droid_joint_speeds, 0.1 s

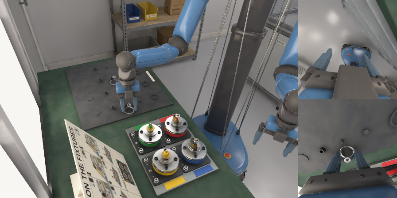R joints 16 20 86 7 -101 -55, 557 -329 27, 10 9 -99, -65 76 0, 43. L joints 4 9 105 0 -114 -4, 477 240 46, 0 0 -100, 0 -100 0, 94. Torso joints 725. Base. Camera 1133 81 704, -66 -36 -66, -49 87 2

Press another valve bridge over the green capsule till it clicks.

[-0.02, 0.03, 0.18, 0.00, -0.20, 0.09, 0.64, 0.00, 0.00, 0.01, 0.00, 0.00, 0.00, 0.00, 0.000, 0.000, 0.000, 0.00]
